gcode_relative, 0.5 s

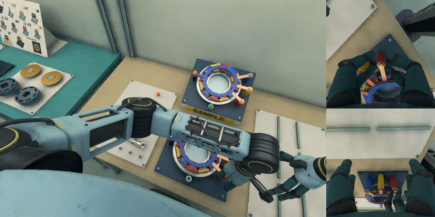R 351 -291 987, 0 26 -97, -100 1 0, 112, tips 19 -66 132, 19 66 131, -19 66 131, -19 -66 131. L 283 -151 975, -6 -6 -100, -75 66 0, 22, tips 19 19 131, 19 -19 131, -19 -19 132, -19 19 131. Base. Camera 119 24 1531, 51 21 -83, 38 -93 0

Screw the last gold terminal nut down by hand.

T2 G91 G1 X16.3 Y1.4 Z-0.8 A0.2 B-0.1 C56.3 S22.2
